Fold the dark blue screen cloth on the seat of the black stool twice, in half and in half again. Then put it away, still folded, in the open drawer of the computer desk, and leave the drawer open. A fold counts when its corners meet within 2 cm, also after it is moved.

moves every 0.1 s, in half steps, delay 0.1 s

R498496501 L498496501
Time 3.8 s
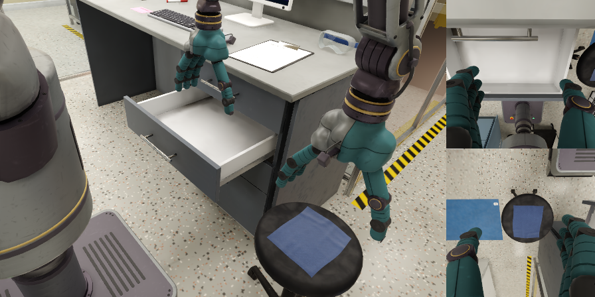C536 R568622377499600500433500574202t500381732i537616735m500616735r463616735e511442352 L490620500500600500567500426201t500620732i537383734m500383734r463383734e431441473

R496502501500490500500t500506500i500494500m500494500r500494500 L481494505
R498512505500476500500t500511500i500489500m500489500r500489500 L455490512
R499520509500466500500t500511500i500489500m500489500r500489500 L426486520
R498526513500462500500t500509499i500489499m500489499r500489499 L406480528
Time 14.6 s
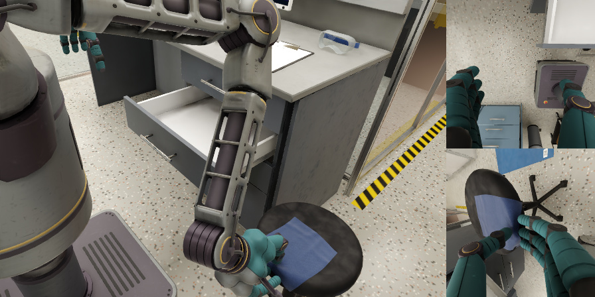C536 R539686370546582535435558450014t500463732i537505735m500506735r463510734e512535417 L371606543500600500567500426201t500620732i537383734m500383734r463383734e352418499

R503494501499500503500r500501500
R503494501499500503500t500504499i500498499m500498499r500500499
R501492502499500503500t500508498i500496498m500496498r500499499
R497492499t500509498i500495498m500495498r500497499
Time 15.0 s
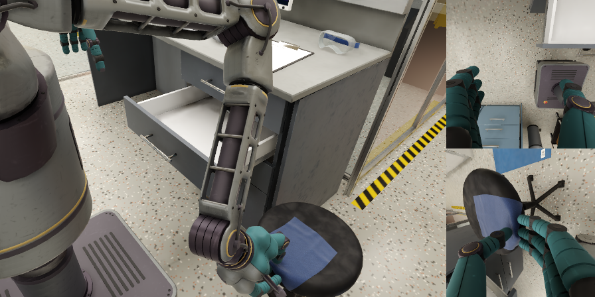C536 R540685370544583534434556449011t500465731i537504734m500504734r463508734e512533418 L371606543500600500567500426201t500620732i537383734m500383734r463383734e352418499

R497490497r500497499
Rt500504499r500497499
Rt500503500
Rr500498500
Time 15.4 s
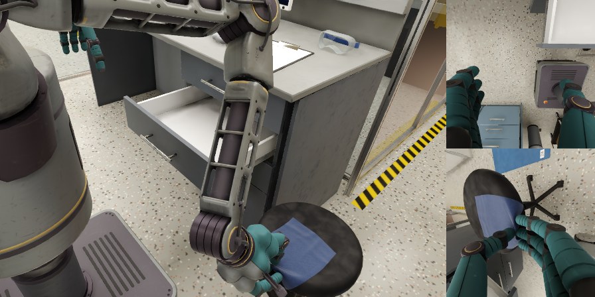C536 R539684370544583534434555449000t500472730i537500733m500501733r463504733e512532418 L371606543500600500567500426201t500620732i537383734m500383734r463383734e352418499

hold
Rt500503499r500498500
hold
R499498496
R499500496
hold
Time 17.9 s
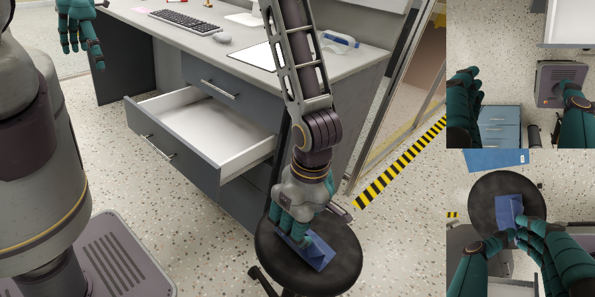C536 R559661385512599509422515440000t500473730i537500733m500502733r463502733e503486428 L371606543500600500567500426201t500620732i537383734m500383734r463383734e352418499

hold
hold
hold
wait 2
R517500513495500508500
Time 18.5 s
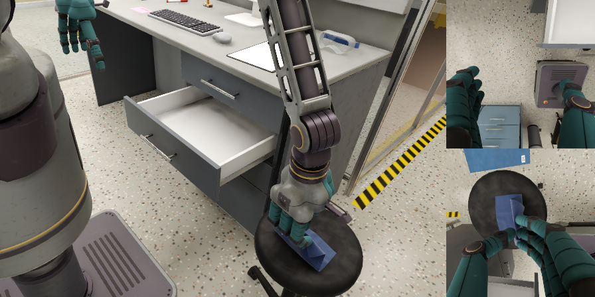C536 R559661385512599510422516440000t500473730i537500733m500502733r463502733e504486428 L371606543500600500567500426201t500620732i537383734m500383734r463383734e352418499

R535502526488500515500
R543508531485500518500
R538518529485500518500
R535528526487500517500
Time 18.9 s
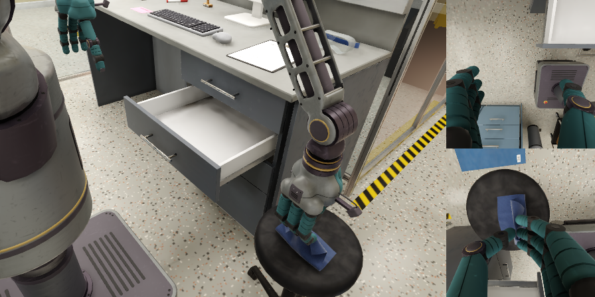C536 R565663389501600502421502439000t500473730i537500733m500502733r463502733e502495432 L371606543500600500567500426201t500620732i537383734m500383734r463383734e352418499

R530536523488500515500
R525544516492500507500
R517548513
R509530507
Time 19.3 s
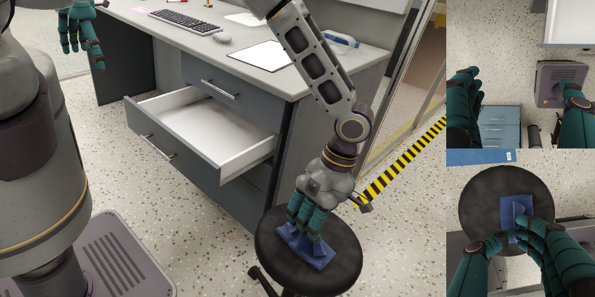C536 R571671394490599493421488440000t500473730i537500733m500502733r463502733e503512433 L371606543500600500567500426201t500620732i537383734m500383734r463383734e352418499

R503508501
hold
hold
hold
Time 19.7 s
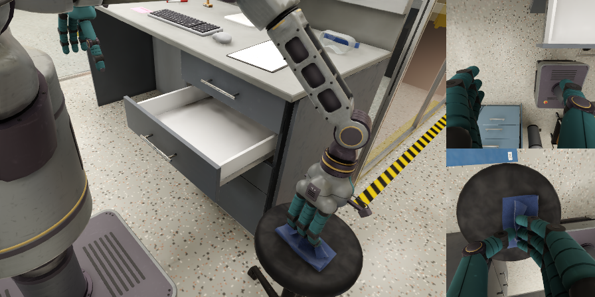C536 R572674394492599494421490439000t500473730i537500733m500502733r463502733e503512432 L371606543500600500567500426201t500620732i537383734m500383734r463383734e352418499

R485474488507500491500
R470450475515500482500e501408491
R454442461518500479500e508384474
R443452455516500479500e518398455
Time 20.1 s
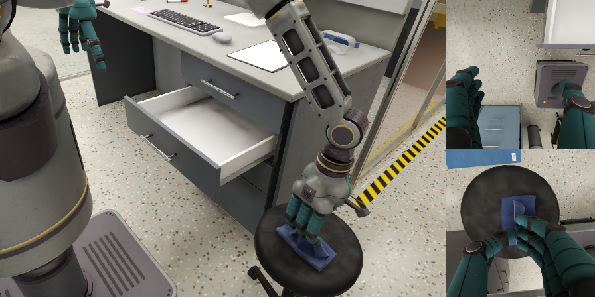C536 R568668391501600501421501439000t500473730i537500733m500502733r463502733e504495430 L371606543499600500567500426201t500620732i537383734m500383734r463383734e352418499

R441472453514502484500e519432457
R445488460511500490500
R461500474507500495500
R477504483504500499500
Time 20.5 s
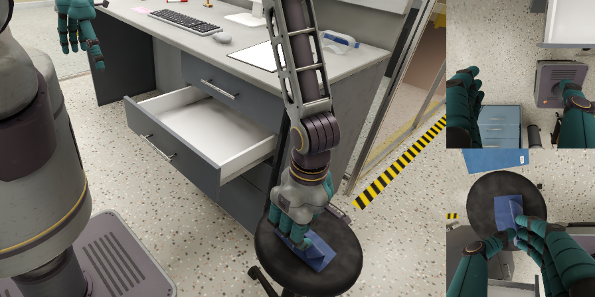C536 R557663383514599510422517440000t500473730i537500733m500502733r463502733e507484423 L371606543500600500567500426201t500620732i537383734m500383734r463383734e352418499

R490502491
hold
R499498498
R499498498
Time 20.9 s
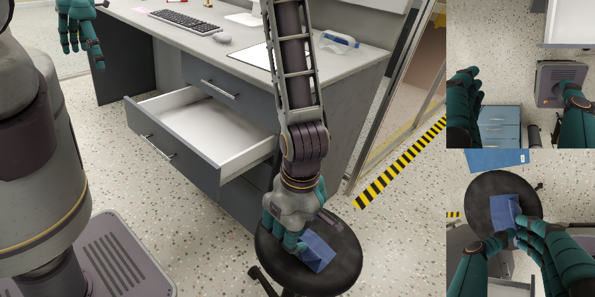C536 R555664382514598511422518440000t500473730i537500733m500502733r463502733e507485422 L371606543500600500567500426201t500620732i537383734m500383734r463383734e352418499

hold
hold
R501496502
R512492509497500503500
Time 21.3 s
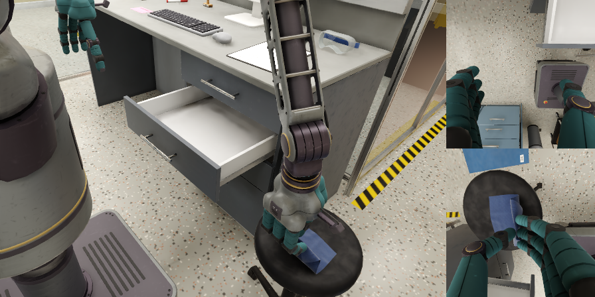C536 R555664382514598511422518440000t500473730i537500733m500502733r463502733e507485422 L371606543500600500567500426201t500620732i537383734m500383734r463383734e352418499

R526488518494500506500
R539494531491500512500
R547504536488500515500e489536527
R549516535487500517500e485570542
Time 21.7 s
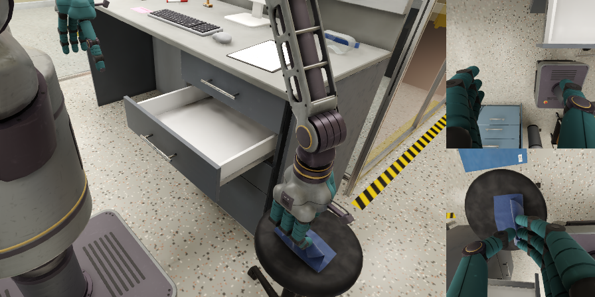C536 R562663387506600505421508440000t500473730i537500733m500502733r463502733e506486425 L371606543500600500567500426201t500620732i537383734m500383734r463383734e352418499

R546526534486500516500
R538534529488500513500
R530536523491500510500
R520532514496500506500
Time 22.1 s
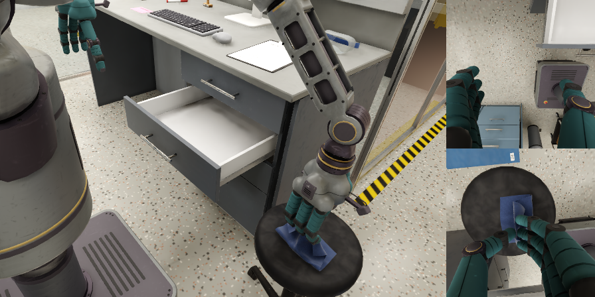C536 R570670393493600495421491440000t500473730i537500733m500502733r463502733e504505431 L371606543500600500567500426201t500620732i537383734m500383734r463383734e352418499

R511526507498500501500
R504514501
hold
hold
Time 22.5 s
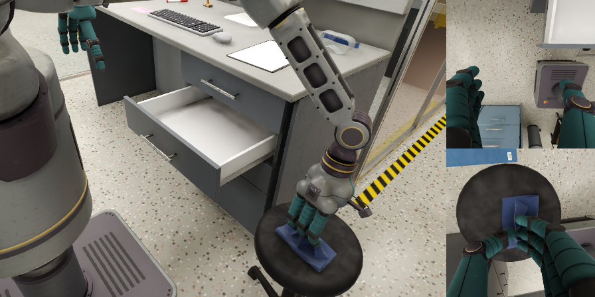C536 R572674394491599493421489440000t500473730i537500733m500502733r463502733e504511431 L371606543500600500567500426201t500620732i537383734m500383734r463383734e352418499

hold
R499496498500500500500
R497498499
R492502495
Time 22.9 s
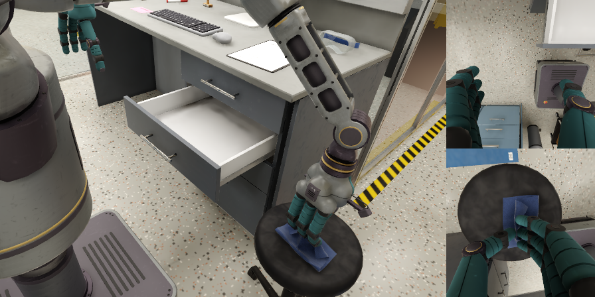C536 R572674394492599494421490440000t500473730i537500733m500502733r463502733e504510431 L371606543500600500567500426201t500620732i537383734m500383734r463383734e352418499

R485506488
R487504488
hold
hold
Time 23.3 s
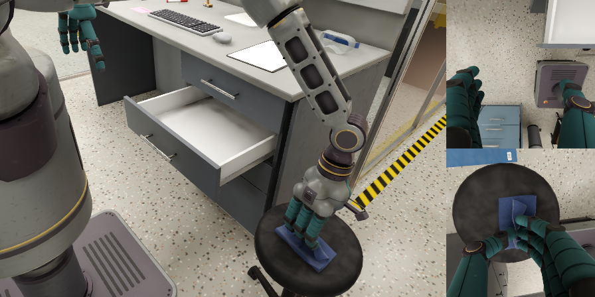C536 R570675393492600494421490440000t500473730i537500733m500502733r463502733e505510431 L371606543500600500567500426201t500620732i537383734m500383734r463383734e352418499

hold
R508498505502500499500i500501500m500499499
R517498513503500497500t500500499i500507501m500505500r500506501
R523500517504500494500t500495501i500520502m500519501r500520502
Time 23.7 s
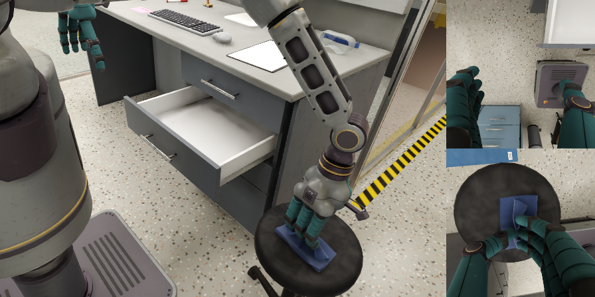C536 R572675394493600495421491440001t500474730i537502733m500503733r463503733e505510430 L371606543500600500567500426201t500620732i537383734m500383734r463383734e352418499

R524502519507500491500t500492502i500528501m500525501r500519500
R523502517507500491500t500492502i500525501m500525501r500520500
R523500515507500491500r500516501
R523496515
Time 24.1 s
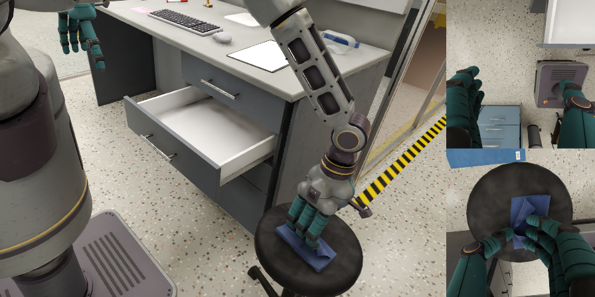C536 R577676399498600499421498439036t500466731i537530734m500530734r463527734e506509429 L371606543500600500567500426201t500620732i537383734m500383734r463383734e352418499

R522488513
R515466512
R506448506501502497500
R502454499501516497500
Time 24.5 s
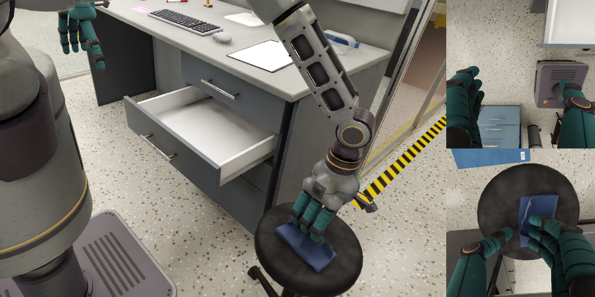C536 R580671401500600500420500440039t500465732i537532735m500533734r463532735e506505429 L371606543500600500567500426201t500620732i537383734m500383734r463383734e352418499

R499476498500530500500
R499488498499538503500
R500486500499538503500e491514512
R499482498500538500500e491508512 L499496498
